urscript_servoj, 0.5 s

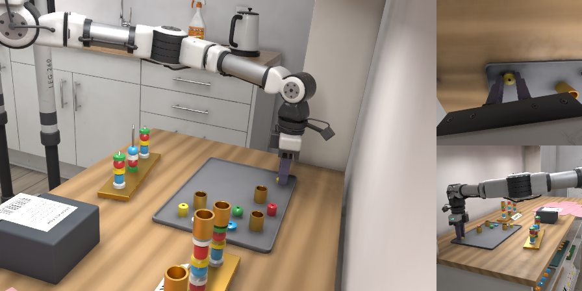R joints -49 86 95 53 91 84 152, 863 255 21, 0 0 -100, 39 -92 0, 25. Torso joints 633. Base. Camera 1141 -587 436, -45 81 -37, 85 52 9
servoj([-0.8487, 1.4962, 1.6503, 0.9220, 1.5862, 1.4634, 2.6587])
rq_move(197)
set_torso([0.633])
set_base([0.000, 0.000, 0.0000])

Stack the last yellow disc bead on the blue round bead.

servoj([-0.9892, 1.5881, 1.6125, 1.2364, 1.5447, 1.5380, 2.4895])
rq_move(205)
set_base([0.000, 0.000, -0.0001])
